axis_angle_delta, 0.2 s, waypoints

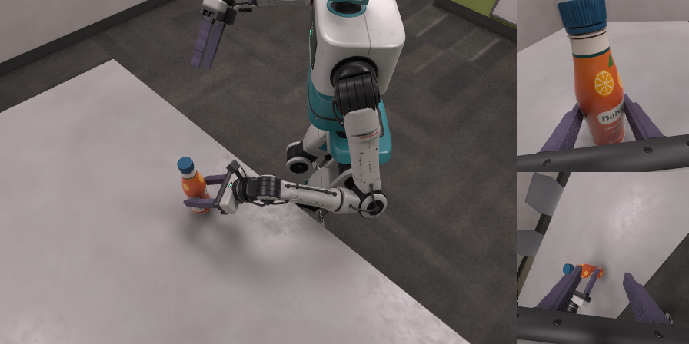R 450 84 353, 34 54 -77, -17 -77 -61, 76. L 473 343 88, 85 -22 -49, -25 -97 0, 66. Camera 254 897 996, 3 -57 -82, -100 -5 0

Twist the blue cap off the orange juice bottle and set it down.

right position: 0.7 -0.2 -1.5; rotation: -0.03 0.59 -0.81 15.6
left position: 1.2 -6.3 0.2; rotation: -0.09 -0.10 -0.99 7.6; gripper: 5.7
